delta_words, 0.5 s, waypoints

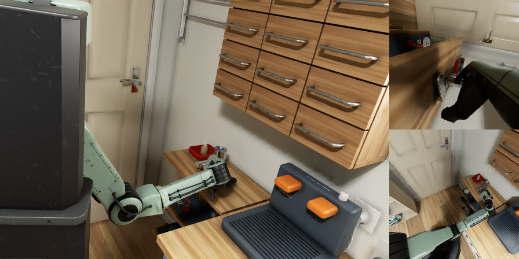R 236 650 1128, 67 47 57, -65 0 76, 54, tips 20 6 149, 20 106 150, 8 52 90, -14 48 79. Base. Camera 701, 6 38 92, 99 -16 0

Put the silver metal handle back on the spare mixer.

R right 16 down 24 away 10 tipaway 0 close 23t500516500i500483500m500500500r500500500 B500500500
